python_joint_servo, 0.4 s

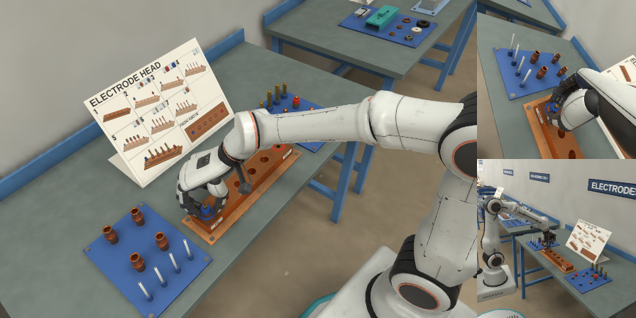R joints -13 -1 121 27 37 -68, 539 198 62, 1 0 -100, 71 71 0, 28, tips 21 42 177, 34 91 178, 9 91 178, -14 57 94, -30 56 84. Torso joints 408. Base. Camera 46 449 826, 54 -41 -73, -66 -75 -7
arm.servo_j([-0.222, -0.020, 2.114, 0.463, 0.654, -1.191])
arm.gripper.move(0.028)
arm.move_thumb(0.021, 0.042, 0.177)
arm.move_index(0.034, 0.091, 0.178)
arm.move_middle(0.009, 0.091, 0.178)
arm.move_ring(-0.014, 0.057, 0.094)
arm.move_little(-0.030, 0.056, 0.084)
torso.move(0.408)
base.move(0.000, 0.000, 0.000)

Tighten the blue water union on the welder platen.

arm.servo_j([-0.136, 0.135, 1.935, 0.471, 1.076, -1.866])
arm.move_ring(-0.014, 0.057, 0.093)
